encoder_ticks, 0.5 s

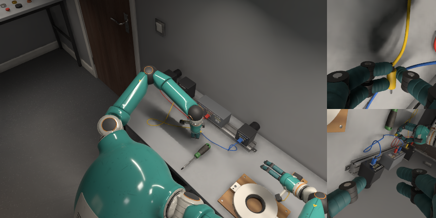R joints 71 119 -55 99 -3 66 57, 462 -345 185, 26 85 -46, -39 53 75, 40, tips 0 -29 145, 12 28 147, -12 28 147. L joints 126 49 -87 114 -94 83 125, 473 47 36, 26 8 -96, 82 51 26, 4, tips 0 26 148, 12 5 137, -12 3 138. Torso joints 383. Base. Camera -223 -441 1165, 45 49 -75, 73 -68 0
2850,3397,1420,3175,2015,2797,2693,40,0,-29,145,12,28,147,-12,28,147,3477,2603,1053,3349,980,2997,3466,4,0,26,148,12,5,137,-12,3,138,383,0,0,2048

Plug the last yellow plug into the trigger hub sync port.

2850,3397,1420,3175,2015,2797,2693,40,0,-29,145,12,28,146,-12,28,146,3527,2542,1088,3183,1087,3077,3603,0,0,9,143,12,12,132,-12,16,129,383,0,0,2048
